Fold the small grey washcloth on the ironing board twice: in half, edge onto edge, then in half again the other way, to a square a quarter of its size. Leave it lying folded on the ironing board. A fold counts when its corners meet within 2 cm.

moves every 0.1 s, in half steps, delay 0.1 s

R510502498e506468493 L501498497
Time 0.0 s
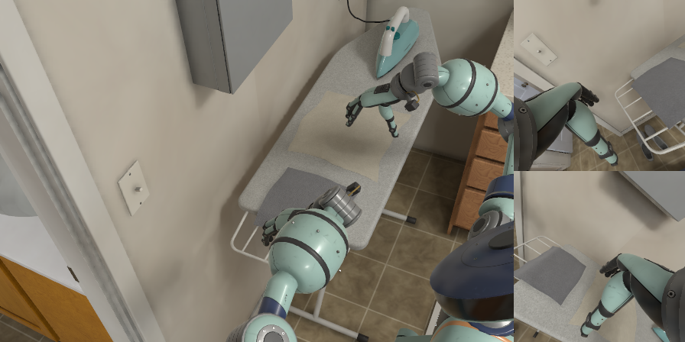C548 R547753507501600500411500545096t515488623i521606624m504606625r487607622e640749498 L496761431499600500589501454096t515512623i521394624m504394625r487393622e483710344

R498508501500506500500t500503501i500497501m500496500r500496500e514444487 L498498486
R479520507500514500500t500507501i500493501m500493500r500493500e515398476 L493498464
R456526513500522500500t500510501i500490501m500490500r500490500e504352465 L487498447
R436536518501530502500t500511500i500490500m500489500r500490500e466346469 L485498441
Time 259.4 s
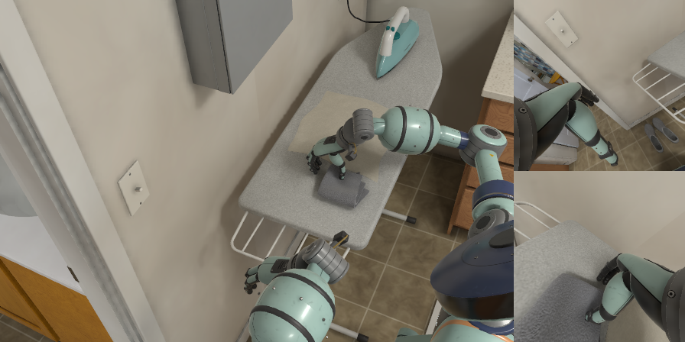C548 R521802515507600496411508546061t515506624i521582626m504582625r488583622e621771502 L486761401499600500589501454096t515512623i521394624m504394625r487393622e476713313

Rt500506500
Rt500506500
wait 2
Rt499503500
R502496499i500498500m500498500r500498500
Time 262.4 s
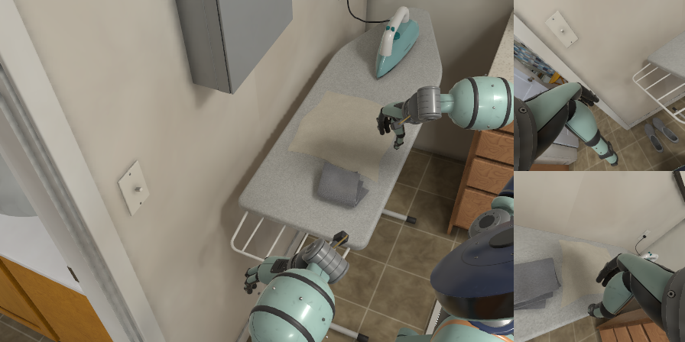C548 R562771515500600500462500592046t515517624i521577625m504577625r488578622e657731484 L486761401499600500589501454096t515512623i521394624m504394625r487393622e476713313

R482514499493514499500m500499500r500497500
R470524502489522500500t501511499i500494500m500497500
R465530505487530499500t500501500i500498500
R462534504485534500500t500506499i500496499m500497499e370658582
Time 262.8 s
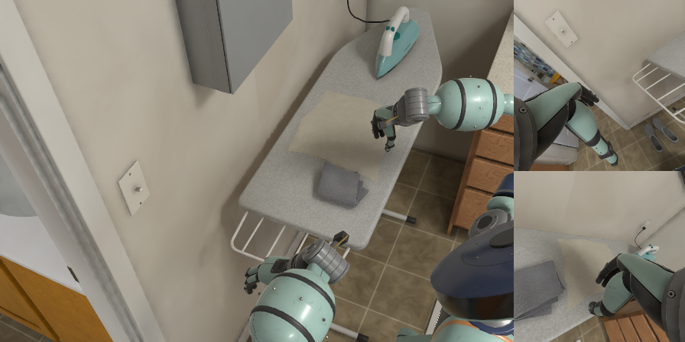C548 R556774515499600495474505596037t516523624i521574625m504575625r488575622e650736491 L486761401499600500589501454096t515512623i521394624m504394625r487393622e476713313

R459536501485534500500t499496501i500501500m499500500e358660564
R458534499487532499500m500501500e374608541
R457530497487530499500m500501501e398548526
R458526499487532499500t500498500i500501500e419508519
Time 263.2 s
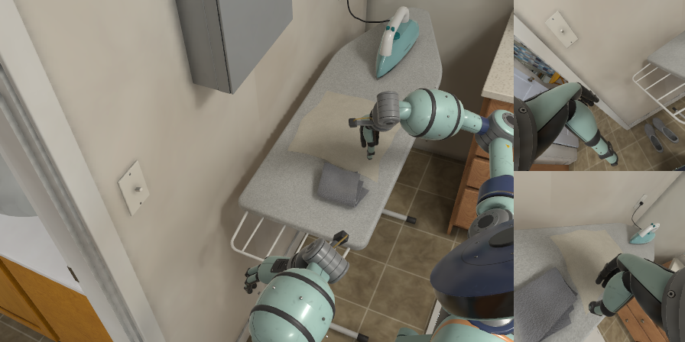C548 R546781516497599484498516599038t515521625i521574625m504574625r488575622e630760502 L486761402499600500589501454096t515512623i521394624m504394625r487393622e476713313

R461528500487532499500e426498516
R470522500487532499500e435496511
R478520501488530499500e447500508
R483518501491520500500e457496506
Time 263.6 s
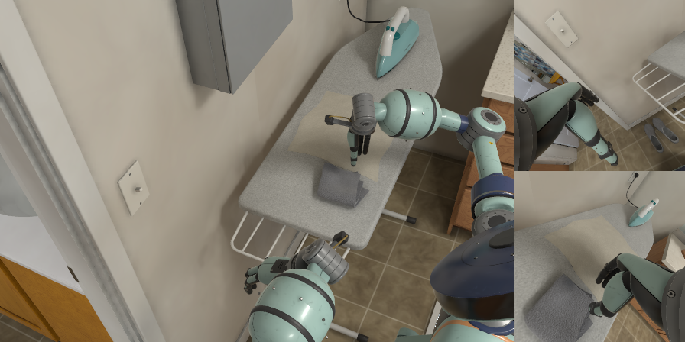C548 R538787515493597475521526594040t515519624i521574625m504575626r488575622e618759505 L486761402499600500589501454096t515512623i521394624m504394625r487393622e476713313

R485520500496510502500
R488524499498504501500
R490530498
R493532499
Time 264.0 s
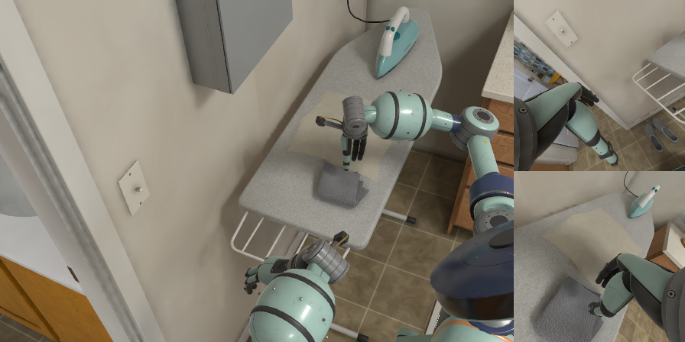C548 R535792515492596472529529591040t515519624i521574625m504575626r488575622e615758505 L486761401499600500589501454096t515512623i521394624m504394625r487393622e476713313

R497534499
R502532499501500502500
R504530500
R504518500
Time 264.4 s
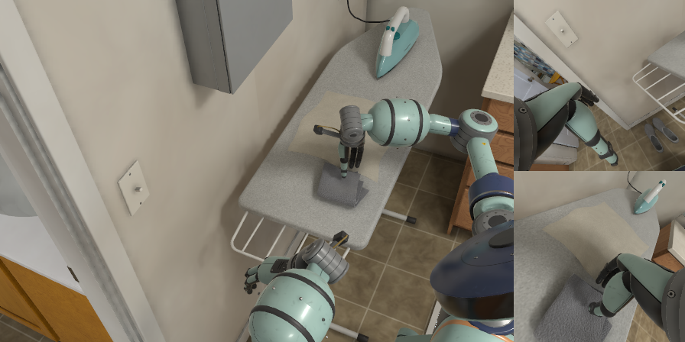C548 R533798515492596472528529591040t515519624i521574625m504575626r488575622e615760505 L486761401499600500589501454096t515512623i521394624m504394625r487393622e476713313

R504508498
hold
hold
R502500499496500502500
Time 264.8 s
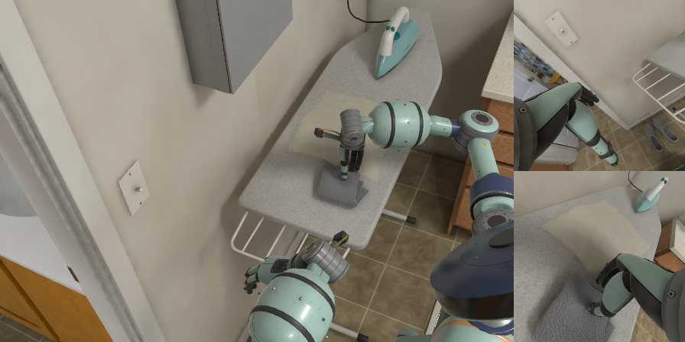C548 R534801515491596472528529591040t515519624i521574625m504575626r488575622e615761505 L486761401499600500589501454096t515512623i521394624m504394625r487393622e476713313

R502504499493500503500
R503506501493500503500
R502506499495500502500
R502502499496500502500
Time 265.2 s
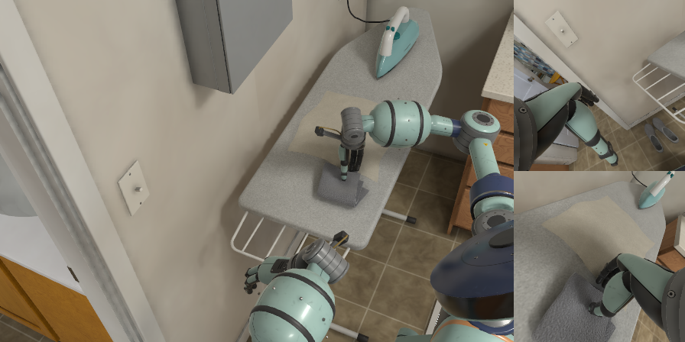C548 R534802515490594468528533590040t515519624i521574625m504575626r488575622e616761505 L486761401499600500589501454096t515512623i521394624m504394625r487393622e476713313

hold
hold
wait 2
R503500497496502500500t500503500i500498500m500497500r500497500
R504500494492502501500t500505500i500496500m500494500r500495500
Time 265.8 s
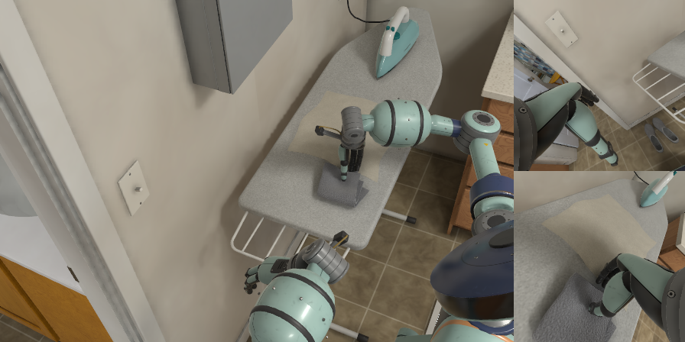C548 R533802515489594467528535589040t515519624i521574625m504574626r488575622e616761505 L486761401499600500589501454096t515512623i521394624m504394625r487393622e476713313

R501502493490500502500t500505500i500496500r500495500
R502500495491500504500t500501500i500501500m500499500r500496500
R502500495493500503500t501511498i500495499m500497499r500494500
Rt502521494i500489498m500494498
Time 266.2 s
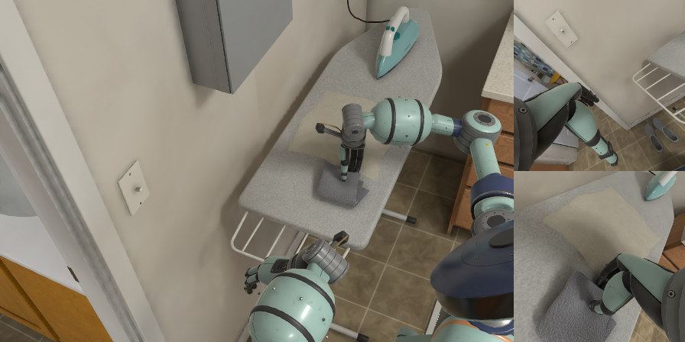C548 R533803514488591460528541587031t515524624i521570625m504570626r488569622e617761505 L486761401499600500589501454096t515512623i521394624m504394625r487393622e476713313

Rt502523493i499487497m500493497
Rt501514496m500494499r500497500
Rt500502500i500498500r500496500
R502498499t499496502i500501501m500500501
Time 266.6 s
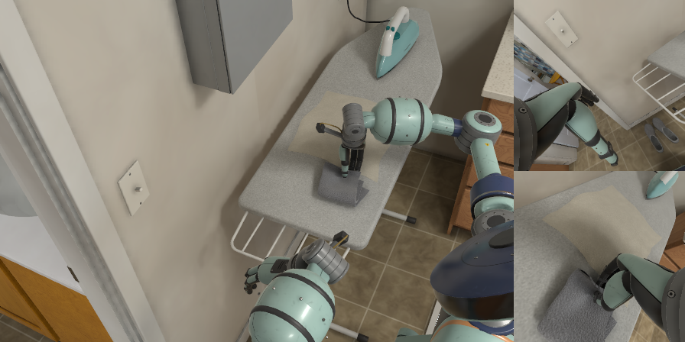C548 R533803514487591460528542586005t516541620i520560623m504563624r488564622e617761505 L486761401499600500589501454096t515512623i521394624m504394625r487393622e476713313

Rt499495502i501501501r500497500
Rt499494502i500501501m500500501r500497500
Rt499494502i500502501
hold
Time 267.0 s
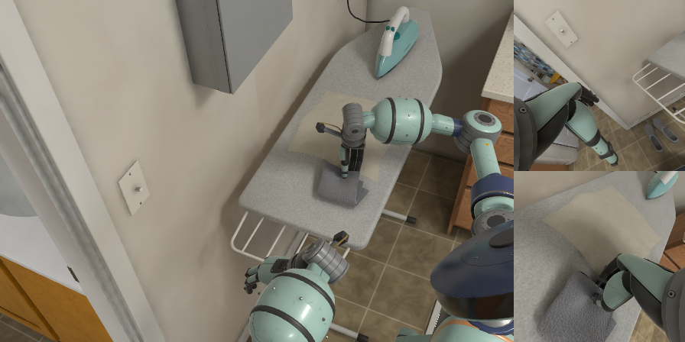C548 R533803514487591460528542586010t515537622i521562624m504563625r488560622e617761505 L486761401499600500589501454096t515512623i521394624m504394625r487393622e476713313

Rt500496501r500499500
hold
Rt501504499i500497499m500498499
R504496498t502515495i500491497m500495498
R504494498t503525490i500485495m500492497
R502494499t503524489i500487495m500493497
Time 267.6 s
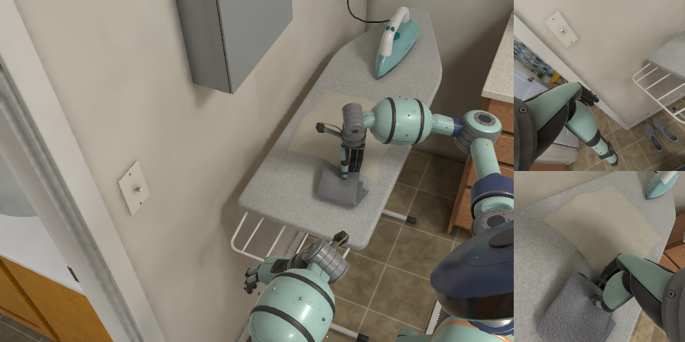C548 R533802514488591460527542586008t516537622i521560624m504560624r488559622e617761505 L486761401499600500589501454096t515512623i521394624m504394625r487393622e476713313

R502494499t502521490i499488496m500494498r500499500
R502492499t502521490r500498500
R504492498i499487495m501494498
R503494497t503522490i500486495m501493498r500497500
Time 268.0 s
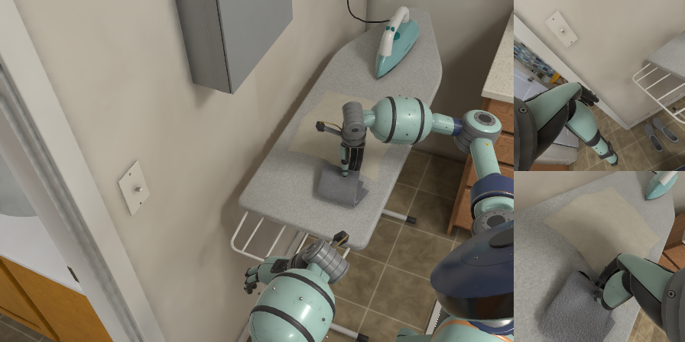C548 R533801514487591460527542586001t516542621i520558624m504557623r488558622e617761505 L486761401499600500589501454096t515512623i521394624m504394625r487393622e476713313

R503492497502500499500i500485495
R500486496506500499500t502522489
R499484494510500498500t502523489i498484494m500492497r500498500
R499484494512500497500t502524488
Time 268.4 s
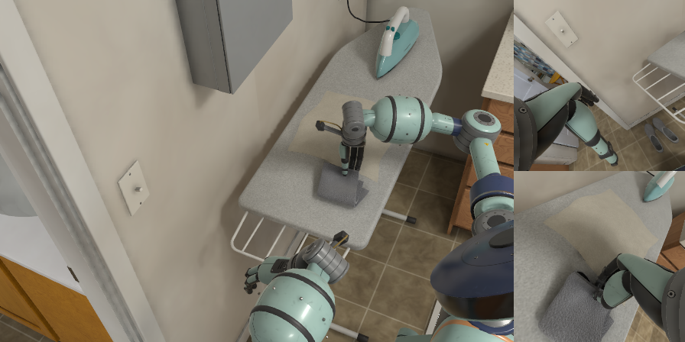C548 R533800514488592462528540587000t517542622i522557624m504557624r488555622e616760505 L486761402499600500589501454096t515512623i521394624m504394625r487393622e476713313

R500488496508500499500m500492497
R500494496504498498500i500483493r500499500
Rm501492497
R502500499500500500500t503525488r500499500
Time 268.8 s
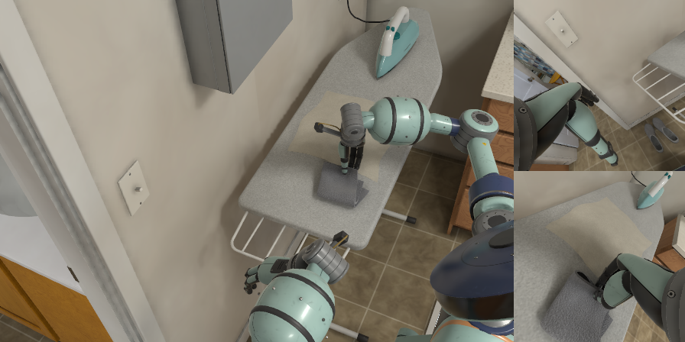C548 R533797513489594467528535589000t516542622i519557625m504556624r488554622e615760505 L486761401499600500589501454096t515512623i521394624m504394625r487393622e476713313

hold
R504498498
Rm500491496r500499500
R505500496500502500500
R507504492500508500500
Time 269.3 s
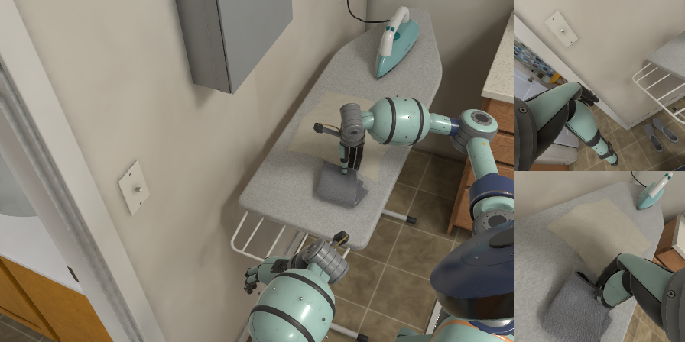C548 R533797513490594467528535590000t516542622i520558625m504556625r488553622e615760505 L486761401499600500589501454096t515512623i521394624m504394625r487393622e476713313

R510508489500514500500
R510506489500516500500
R510504487500514500500
R510502487500514500500
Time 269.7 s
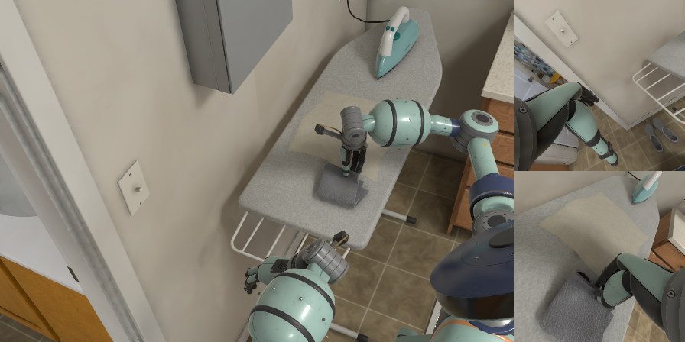C548 R534799511487594468535534587000t516542622i520558625m504556625r488552622e615761505 L486761401499600500589501454096t515512623i521394624m504394625r487393622e476713313

R510500487500516500500
R510498487500516500500
R509498485500514500500
R509498485500514500500
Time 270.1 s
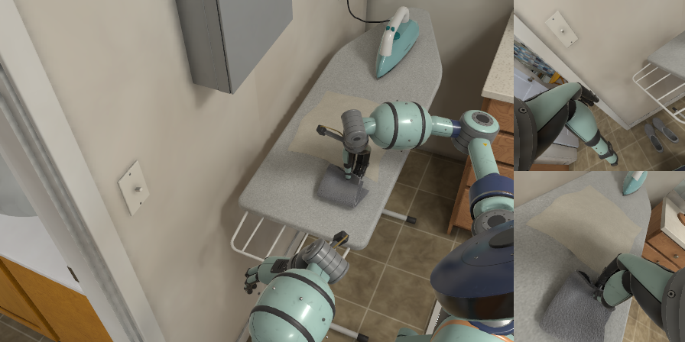C548 R535799509484594470544534583000t516542622i520557625m504556624r488552622e615761505 L486761401499600500589501454096t515512623i521394624m504394625r487393622e476713313

R507498486500514500500
R507500486498514501500
R506500489498512501500
R506498495
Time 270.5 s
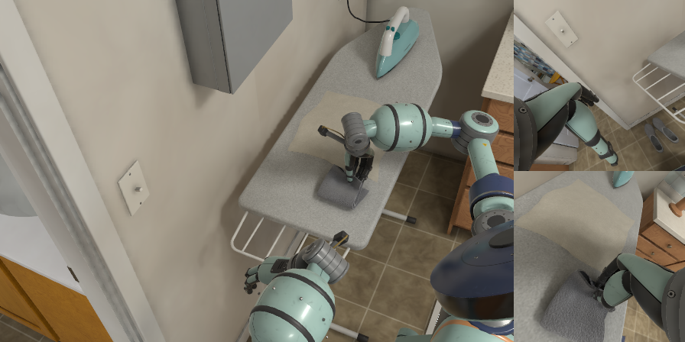C548 R536799506481594471553535577000t516542622i520557625m504556625r488552622e615761505 L486761401499600500589501454096t515512623i521394624m504394625r487393622e476713313

R504498498500502500500
hold
hold
R497484488504500498500e469480505
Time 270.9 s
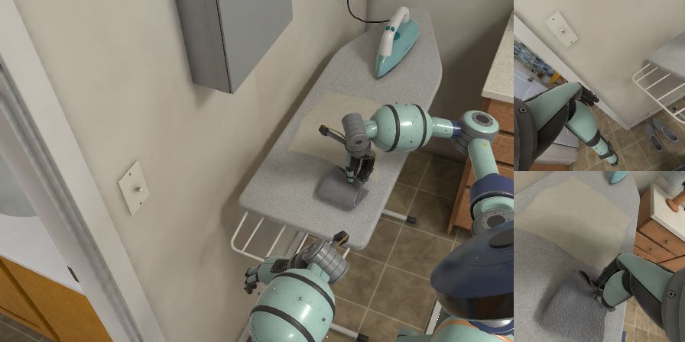C548 R537799506480594472556535576000t516542622i520557625m504556625r488552622e615761505 L486761401499600500589501454096t515512623i521394624m504394625r487393622e476713313

R490470478509498496500e459458507
R487462475511498495500e451452504 Le494510505
R486464473510498493500e448452501
R483468472510500493500e445448500
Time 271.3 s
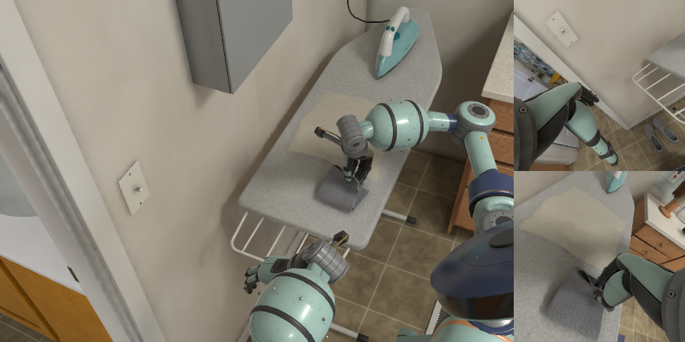C548 R535794502483596477556528578000t516542622i520557625m504556625r488552622e612754505 L486761401499600500589501454096t515512623i521394624m504394625r487393622e476713313

R480470470510500493500e439444496
R476472465512498492500e431446493
R474476461513498490500e427442489
R471480460513498490500i499482493e420442483
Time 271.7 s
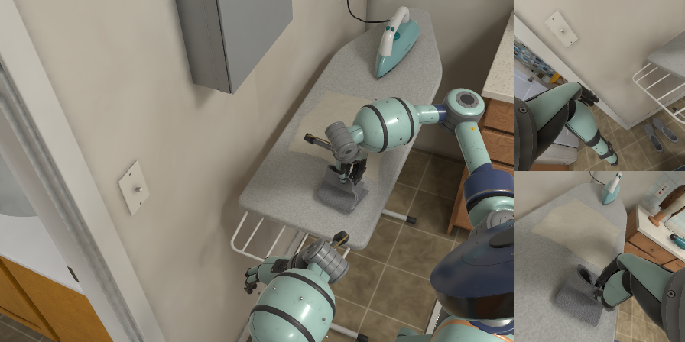C548 R530788496489598486556518581000t516543622i520557625m504556625r488552622e603742505 L486761402499600500589501454096t515512623i521394624m504394625r487393622e476713313

R470484458513498490500e419450479
R470490458512500492500e420458477
R473498459512500492500t504525487m501491496r500499500e421466474
R473504459512500492500e419470471
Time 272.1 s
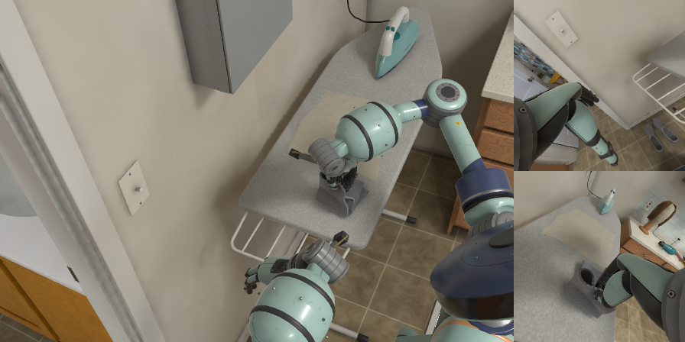C548 R524786488496600495557506582000t515543622i519557625m504556625r488552622e590731501 L486761401499600500589501454096t515512623i521394624m504394625r487393622e476713313

R472510462512500492500e419470466
R476514465512500492500i501482492e425472464
R480516470510500493500e431474463
R483516472506500495500e438478464
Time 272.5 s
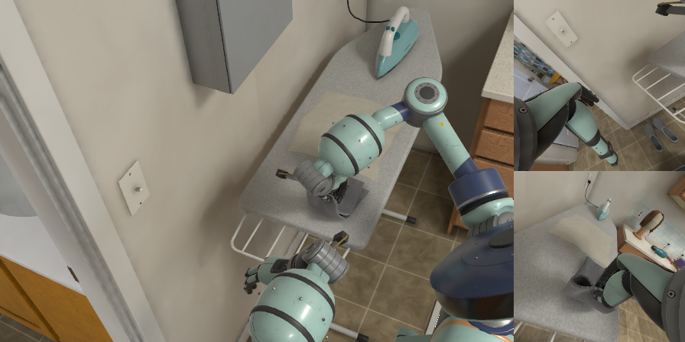C548 R519788482501600503557497582000t515543622i519557625m504556625r488551622e577724495 L486762401499600500589501454096t515512623i521394624m504394625r487393622e476713313

R486516478505500496500e445480465
R487520480505500498500e447484465
R487518482504500498500e452486467
R494510487e466496478
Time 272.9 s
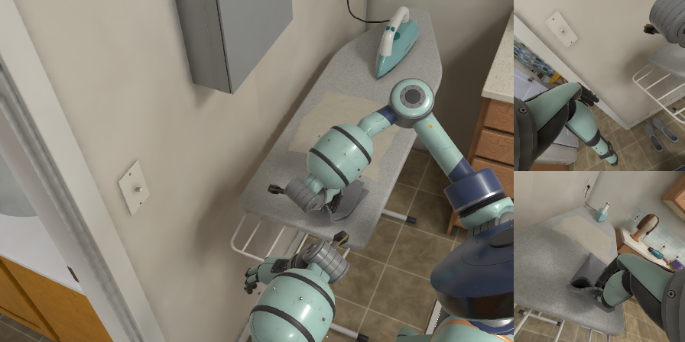C548 R515793477505600509557490582000t515543622i520557625m504556625r488551622e568718488 L486761401499600500589501454096t515512623i521394624m504394625r487393622e476713313

hold
hold
hold
hold
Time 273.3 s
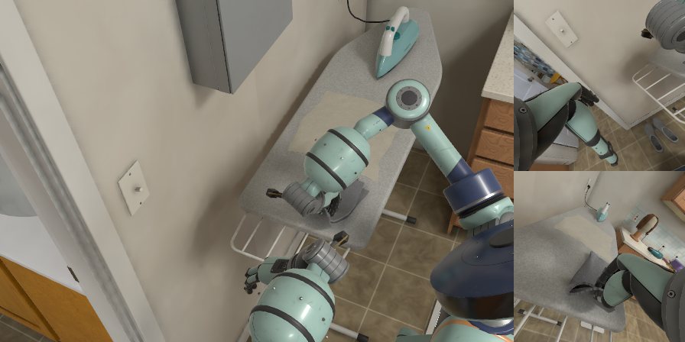C548 R514794476505599509557490582000t515543622i520557625m504556625r488551622e565716486 L486762401499600500589501454096t515512623i521394624m504394625r487393622e476713313

R499502494504500498500
R495506489506500495500
R494508487506500495500
R494506487506500495500
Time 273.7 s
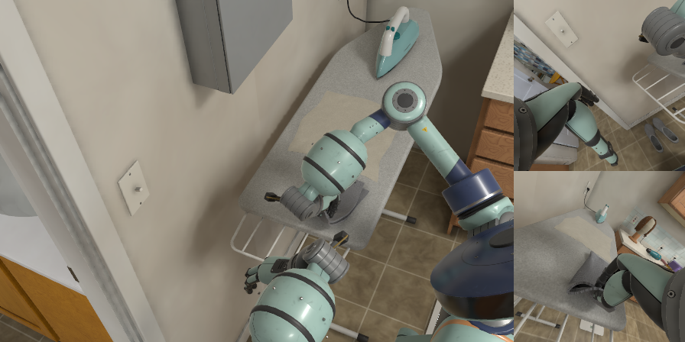C548 R513795475507599511556486582000t515543622i520557625m504556625r488551622e563716485 L486761401499600500589501454096t515512623i521394624m504394625r487393622e476713313

R494506487507500497500
R494508487505498498500
R495508489505498496500
R495506489505500496500
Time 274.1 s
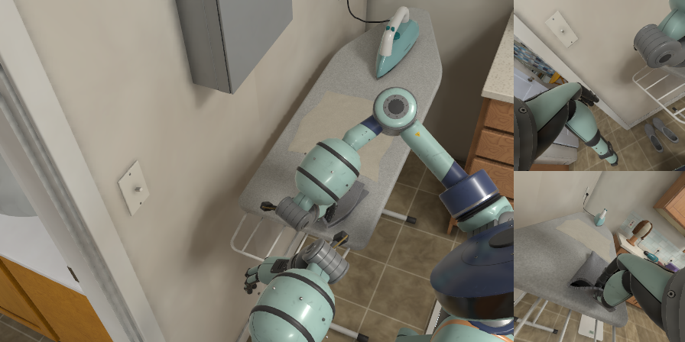C548 R512796473510598516555481581000t515543622i520557625m504556625r488551622e558717482 L486761401499600500589501454096t515512623i521394624m504394625r487393622e476713313

hold
hold
R504498498
hold
